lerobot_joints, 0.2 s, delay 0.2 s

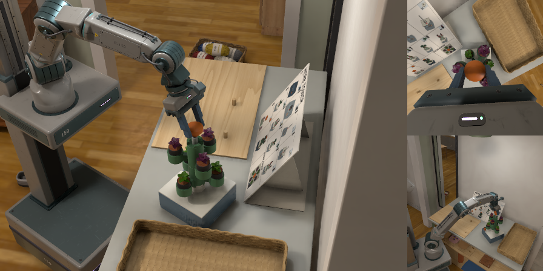R joints 24 34 38 73 -25 61 16, 704 -4 330, 32 1 -95, -1 -100 -1, 46. Torso joints 504. Camera 1449 -886 1399, -45 56 -69, 80 60 -3
{"j1.pos": 23.6, "j2.pos": 34.2, "j3.pos": 38.2, "j4.pos": 73.3, "j5.pos": -25.3, "j6.pos": 60.9, "j7.pos": 15.6, "grip.pos": 42, "t1.pos": 504.5}

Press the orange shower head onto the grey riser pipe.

{"j1.pos": 23.6, "j2.pos": 34.1, "j3.pos": 38.1, "j4.pos": 74.2, "j5.pos": -25.4, "j6.pos": 60.1, "j7.pos": 16.0, "grip.pos": 33, "t1.pos": 504.5}
